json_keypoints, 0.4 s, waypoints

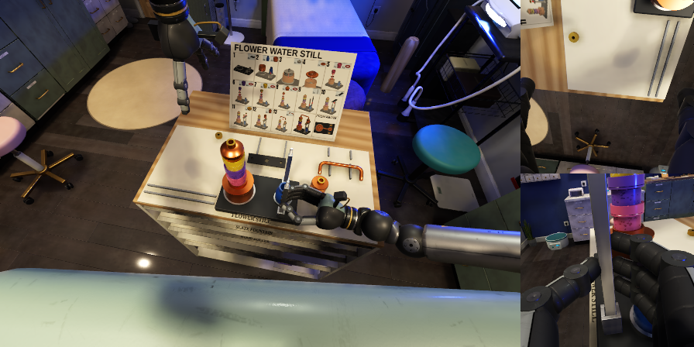R 374 -57 981, 24 97 1, 97 -24 -2, 6, tips 0 -14 144, 23 10 147, 0 10 146, -23 10 147. L 570 176 1192, 8 -1 -100, -99 14 -8, 126, tips 0 75 145, 23 -103 129, 0 -74 147, -23 -101 130. Base. Head 3 58. Camera 124 2 1515, 53 2 -85, 5 -100 0
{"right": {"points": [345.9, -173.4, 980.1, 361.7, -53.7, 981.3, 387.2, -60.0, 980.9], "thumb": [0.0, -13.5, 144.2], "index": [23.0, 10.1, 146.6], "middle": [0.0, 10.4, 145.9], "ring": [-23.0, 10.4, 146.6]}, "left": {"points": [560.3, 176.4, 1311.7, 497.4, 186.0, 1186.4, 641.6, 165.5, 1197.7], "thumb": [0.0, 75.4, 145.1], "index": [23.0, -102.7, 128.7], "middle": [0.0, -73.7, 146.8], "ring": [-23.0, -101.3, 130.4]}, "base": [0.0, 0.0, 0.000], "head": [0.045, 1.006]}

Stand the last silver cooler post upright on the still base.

{"right": {"points": [345.0, -174.2, 969.8, 363.8, -55.2, 970.7, 383.2, -60.0, 970.4], "thumb": [0.0, 7.7, 134.1], "index": [23.0, -3.2, 140.7], "middle": [0.0, -1.4, 140.9], "ring": [-23.0, -3.0, 140.6]}, "left": {"points": [560.3, 176.1, 1311.7, 497.4, 185.7, 1186.4, 641.7, 165.2, 1197.7], "thumb": [0.0, 75.3, 145.2], "index": [23.0, -102.7, 128.6], "middle": [0.0, -74.0, 146.7], "ring": [-23.0, -102.8, 129.5]}}
